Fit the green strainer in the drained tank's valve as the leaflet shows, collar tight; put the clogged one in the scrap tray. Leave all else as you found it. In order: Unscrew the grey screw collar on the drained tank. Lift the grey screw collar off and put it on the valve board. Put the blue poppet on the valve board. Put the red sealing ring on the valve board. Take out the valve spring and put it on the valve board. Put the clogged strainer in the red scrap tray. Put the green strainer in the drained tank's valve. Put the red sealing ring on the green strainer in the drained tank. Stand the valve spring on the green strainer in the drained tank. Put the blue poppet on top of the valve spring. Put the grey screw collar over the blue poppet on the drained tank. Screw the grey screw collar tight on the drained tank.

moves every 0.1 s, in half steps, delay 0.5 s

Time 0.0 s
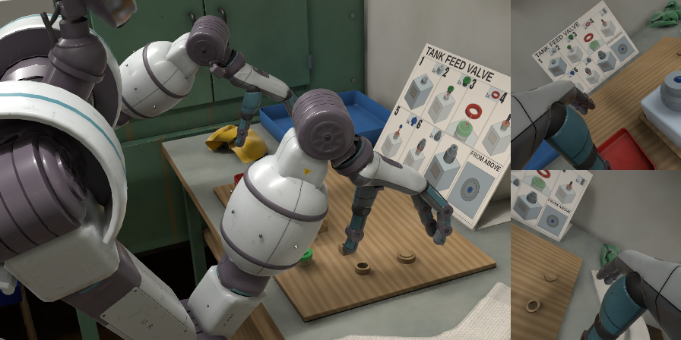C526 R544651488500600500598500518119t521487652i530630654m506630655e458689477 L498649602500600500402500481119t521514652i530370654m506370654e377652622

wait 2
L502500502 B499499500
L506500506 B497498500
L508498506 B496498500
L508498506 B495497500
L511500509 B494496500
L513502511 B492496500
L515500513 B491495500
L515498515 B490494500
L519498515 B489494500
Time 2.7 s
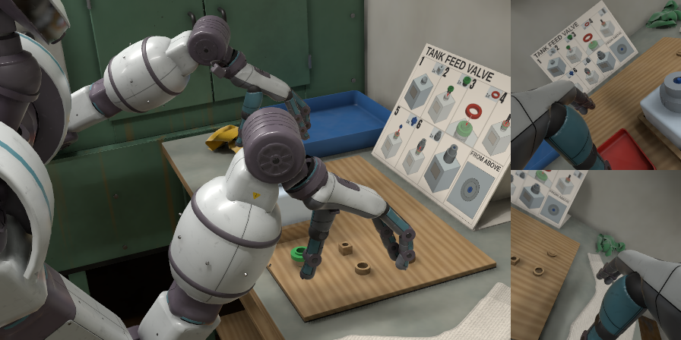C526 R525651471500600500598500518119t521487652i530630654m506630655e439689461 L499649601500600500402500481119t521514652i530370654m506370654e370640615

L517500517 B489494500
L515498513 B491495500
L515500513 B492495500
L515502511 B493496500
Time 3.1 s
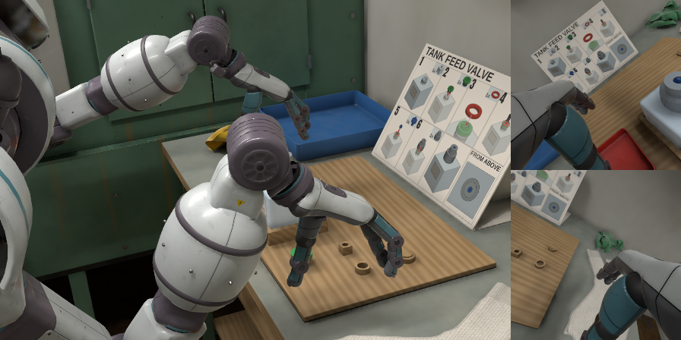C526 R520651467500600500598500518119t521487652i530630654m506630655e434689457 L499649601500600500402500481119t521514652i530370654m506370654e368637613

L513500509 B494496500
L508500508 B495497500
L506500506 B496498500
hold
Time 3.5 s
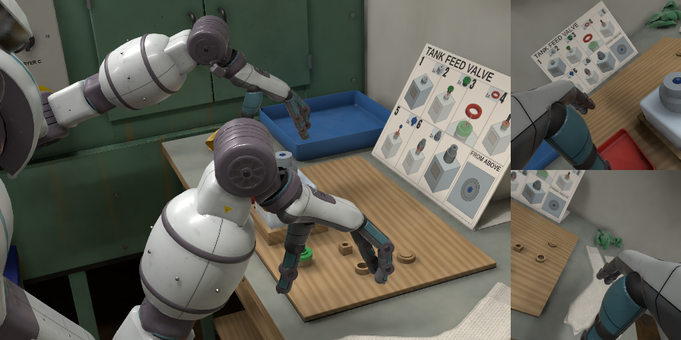C526 R516651463500600500598500517119t521487652i530630654m506630655e430689453 L499649601500600500402500482119t521514652i530370654m506370654e367635611

B499499500
L502502502
hold
hold
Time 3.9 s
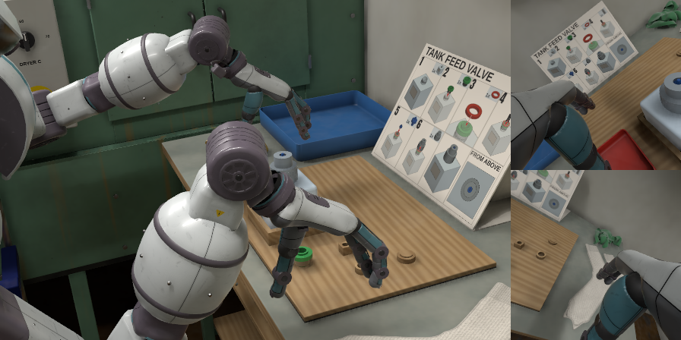C526 R514651461500600500598500517119t521487652i530630654m506630655e428689451 L499649601500600500402500482119t521514652i530370654m506370654e367634609

hold
hold
R500498500
R500494500 L500502500
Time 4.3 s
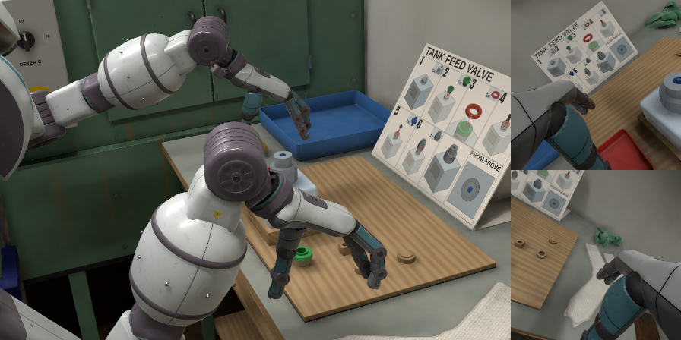C526 R513651461500600500598500517119t521487652i530630654m506630655e427689450 L499649601500600500402500481119t521514652i530370654m506370654e366634609

R500488500e498488500 L500502500e498496496
R500484500e496482498 Le496492496
R500480500e496480498 Le496490494
R500478500e498478500 Le496492494
R500472500e500472500 Le496488492
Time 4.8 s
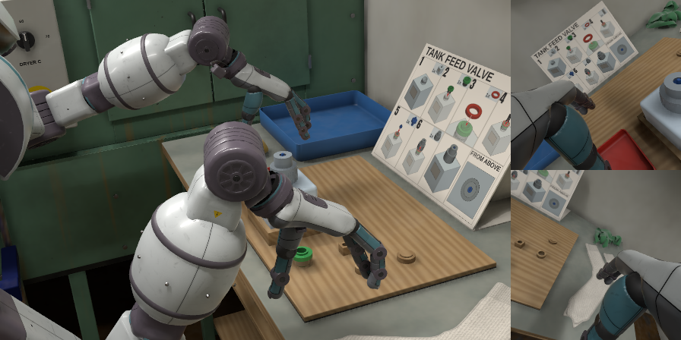C526 R513651461500600500598500517119t521487652i530630654m506630655e427689450 L499649601500600500402500482119t521514652i530370654m506370654e366634609

R500468500e500470500 L500504500e494486492
R500464500e498466498 Le493484490
R500462500500500498500e498462500 Le493484490
R500458500e500460500 Le493482490
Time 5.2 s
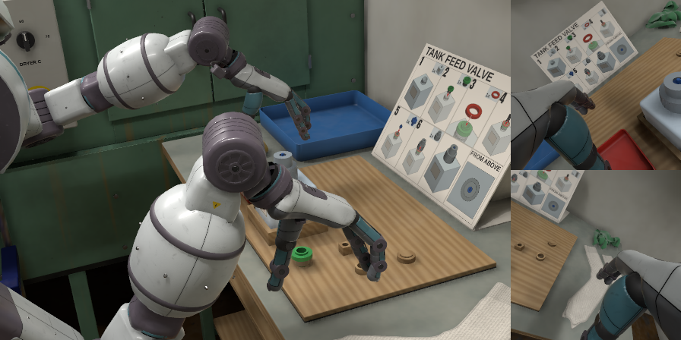C526 R513647461500600500598500517119t521487652i530630654m506630655e427686450 L499649601500600500402500482119t521514652i530370654m506370654e366632608

R500458500e502458500 Le493482488
R500456500e502456500 Le493480488
R500456500e502456500 Le493480488
R500454500e502454502 Le493480486
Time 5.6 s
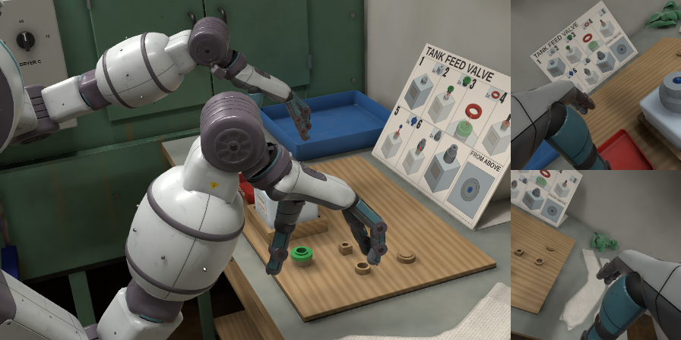C526 R513639461500600500598500517119t521487652i530630654m506630655e427679451 L499649601500600500402500482119t521514652i530370654m506370654e365629606

R500452500e500452502 Le493480486
R500454500e498452500 Le493478486
R500456500e496452498 Le493478486
R500458500e492454498 Le493478484
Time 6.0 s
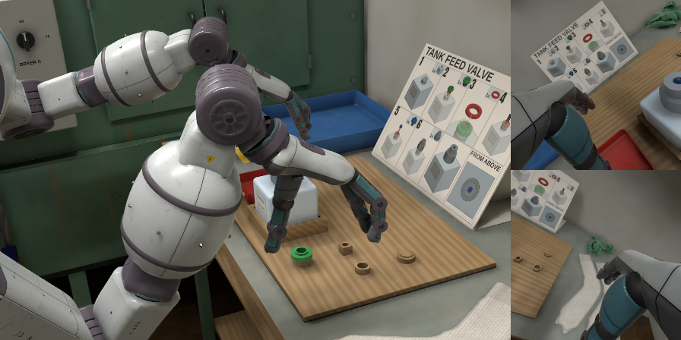C526 R513630461501600500598499517119t521487652i530630654m506630655e428670451 L499650601500600500402500482119t521514652i530370654m506370654e363625604

R500460500e490454497 Le493476484
R500462500e488454495 Le495476484
R500466500e484456493 L500500500e495476482
R500470500e479458491 Le495476482
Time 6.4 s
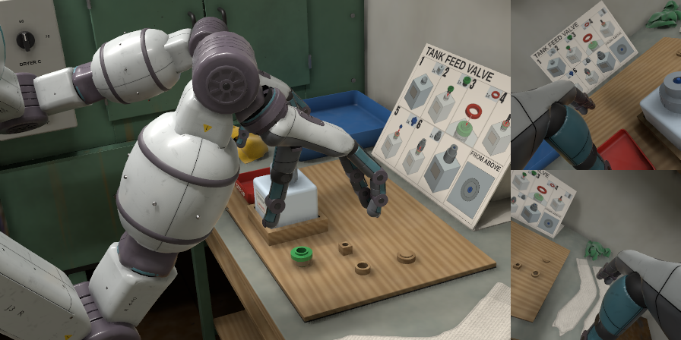C526 R514620461501600500598500517119t521487652i530630654m506630655e428660451 L499649601500600500402500482119t521514652i530370654m506370654e362621601

R500476500e482464493 L500498500e495480486
R500482500e488472497 Le497486488
R500486500e492480498 L500498500e498490492
R500486500500500500500e496484498 Le498490494
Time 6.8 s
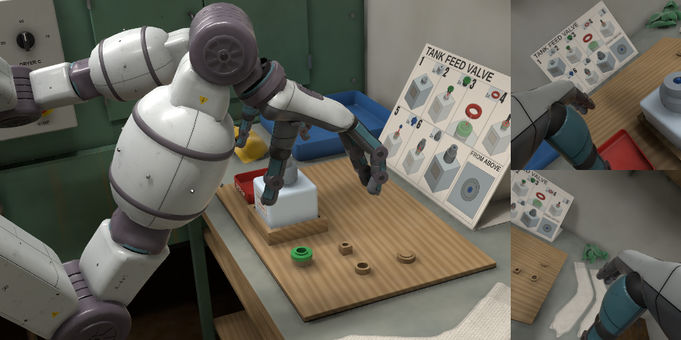C526 R514611461501600499598500518119t521487652i530630654m506630655e426650450 L499650601500600500402500482119t521514652i530370654m506370654e361616598

Re496488498
L500498500
R500500500
hold
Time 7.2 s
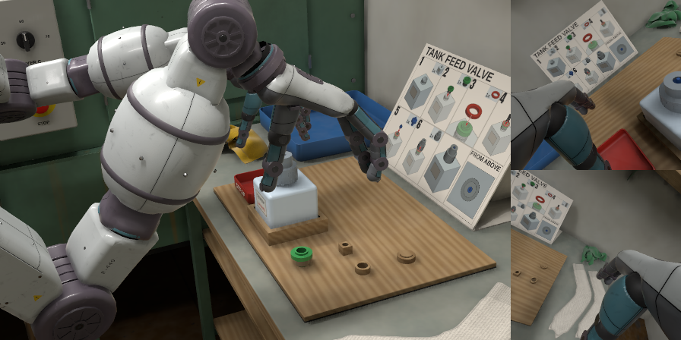C526 R514606461500600499598500517119t521487652i530630654m506630655e422642449 L499650601500600500402500482119t521514652i530370654m506370654e360611595

R500496500500500500500
hold
hold
Li499500500m500503500
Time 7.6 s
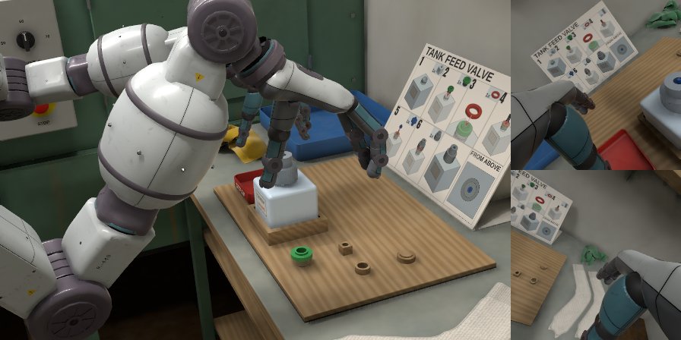C526 R513606461500600499598500517119t521487652i530630654m506630655e421640448 L499650601500600500402500482119t521514652i530370654m506370654e360610594

Li497500500m500524497
Li494500500m501558479
Li493500499m502567450
Lm502545446
Lm502516463
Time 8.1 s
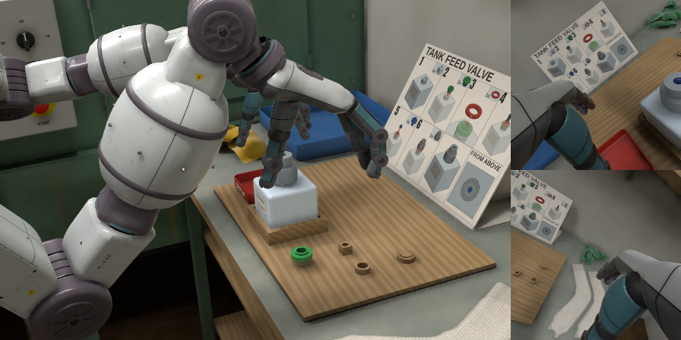C526 R513605461500600499598500517119t521487652i530630654m506630655e421640448 L499649601500600500402500482119t521514652i530370654m506370654e360610594

R500500500 Lm501503486
Lm500501495
Lt500499500i499501500
L500486500t500496501i500505500m500500499
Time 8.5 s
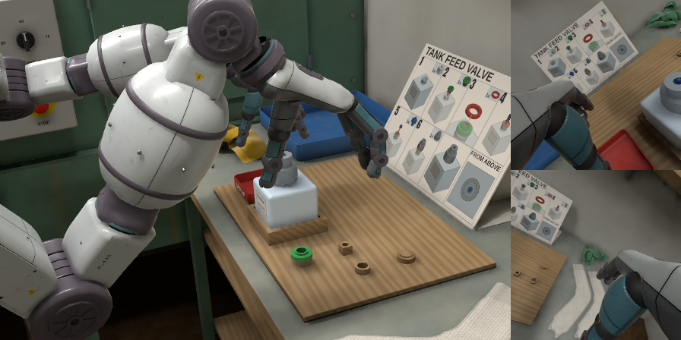C526 R513605461500600499598500517119t521487652i530630654m506630655e421640448 L499649601500600500402500482093t521514652i524372653m507429631e360610594

L500470498500498500500t500493501i500507500
L501452488500496500500t500491501i500507499
L503442476500494500500t500490501i500506499
L506440454500494500500t500490500i500507499
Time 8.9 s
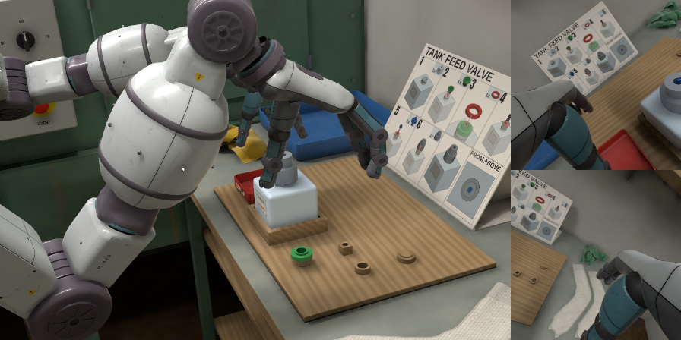C526 R513605461500600499598500517119t521487652i530630654m506630655e421640448 L499649601500600500402500482083t521514652i522374654m508446594e360610594

L508446431500492500500t500489500i500508500
L512460417500490500500t500489500i500510500
L513474413500490500500t500490500i500510500
L512488417498492502500t500490500i500504500
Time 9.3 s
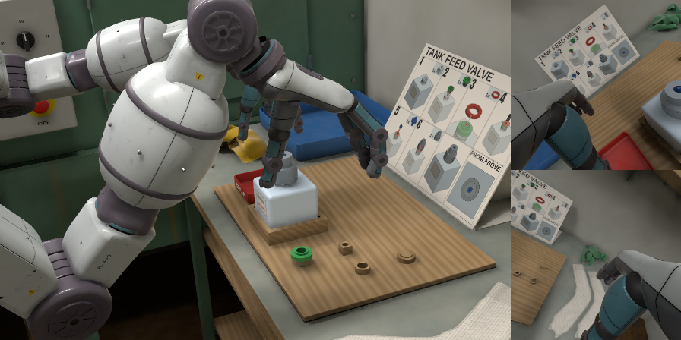C526 R513605461500600499598500517119t521487652i530630654m506630655e421640448 L499644600500600500402500480071t522506653i522385655m508446593e361608595

L510494425498494502500t500490500i500504500
L509498435500496500500t500501500
L505502448500496500500t500495499i501511499m500500498
L504502460t499500500i500501500m500500501
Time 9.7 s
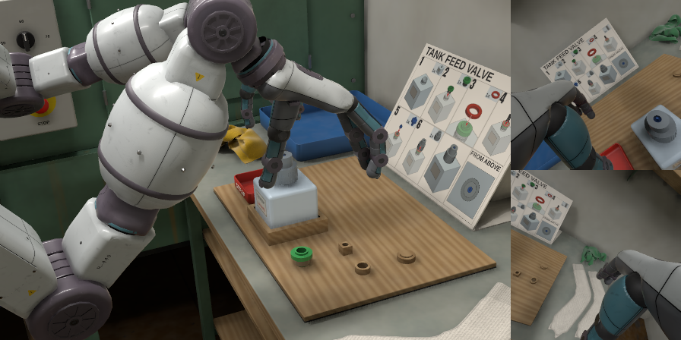C526 R513605461500600499598500517119t521487652i530630654m506630655e421640448 L501632587501600500403501474052t522493653i522395655m508446593e365609595

L504502468500498500500t500499500i500501500m500500501
L503502482t500499500i499497500m500500501
Lt500498500
L500500500
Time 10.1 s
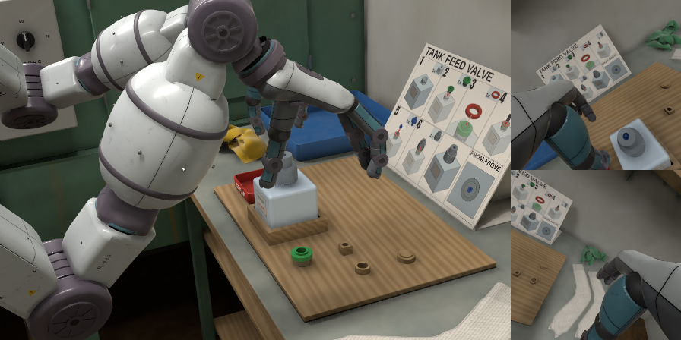C526 R514605461500600499598500517119t521487652i530630654m506630655e421640448 L503630570500600500405500469039t522483654i522401655m508446593e373614591

hold
hold
Le497482514
Le494454536
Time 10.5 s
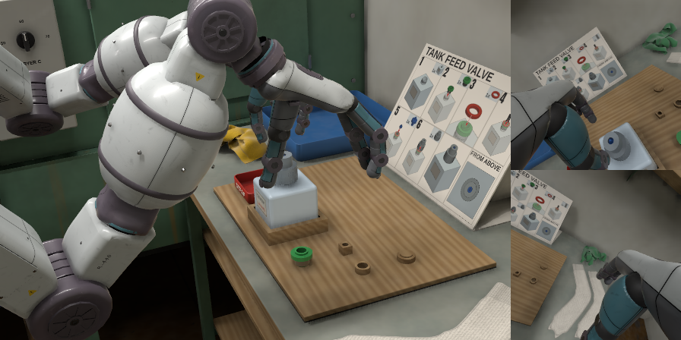C526 R513605461500600499598500517119t521487652i530630654m506630655e421640448 L504631563500600500406500467037t522482653i522404655m508446593e376617588

Le495436548
Le495432548
L500500500498500500500e494432544
Le496432538
L498500500e498434536
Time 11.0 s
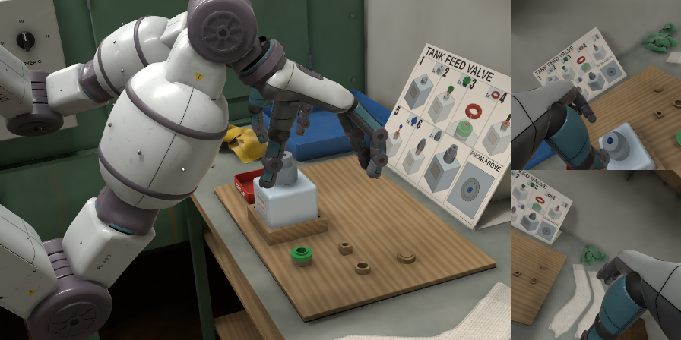C526 R513605461500600499598500517119t521487652i530630654m506630655e421640448 L504631563500600500405500467035t521480653i521404654m508446593e376616589

Le500438532
Le502442528
Le503440524
Le503444522
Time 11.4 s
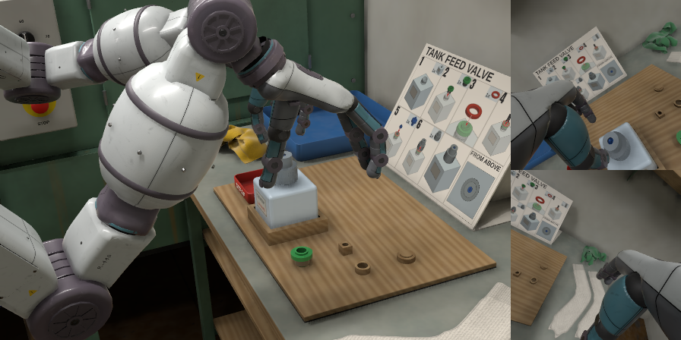C526 R513605461500600499598500517119t521487652i530630654m506630655e421640448 L504631563500600500406500467035t521480653i521404654m508446593e375602599

Le505450518
L500502500e505454516
Le505454514
Le505458512
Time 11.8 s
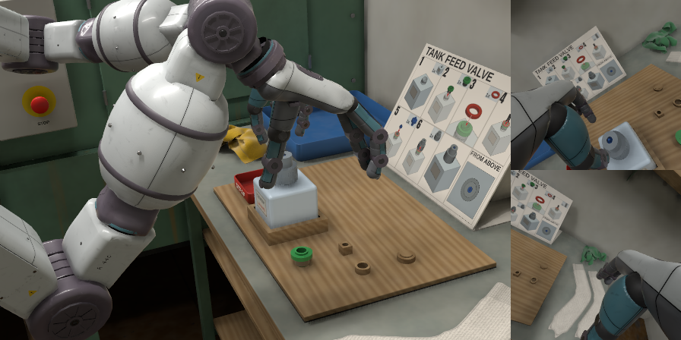C526 R513605461500600499598500517119t521487652i530630654m506630655e421640448 L504631563500600500405500467035t521480653i521404654m508446593e375589606

L498500502e505462510
Le504476506
hold
hold
